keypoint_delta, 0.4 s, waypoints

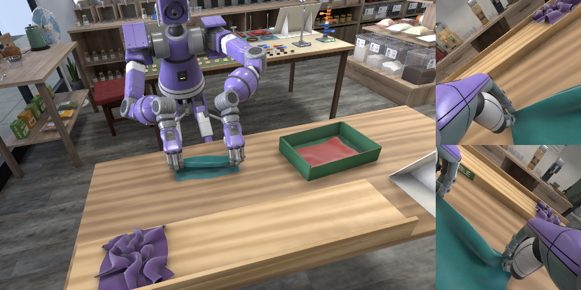R -189 609 772, 1 100 -4, 22 -4 -97, 0, tips 16 42 122, 21 57 124, 4 57 124, -13 54 122. L 10 609 776, 0 100 -4, -22 4 97, 0, tips 16 -42 123, 21 -56 125, 4 -57 124, -13 -52 122. Base. Camera 658, -4 57 82, 100 7 0

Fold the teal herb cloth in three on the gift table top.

R500496503500500499500500499t500505498i500496499m500500500r500500500 L500495503t501493498i500506498m500501500r500500500 B500500500
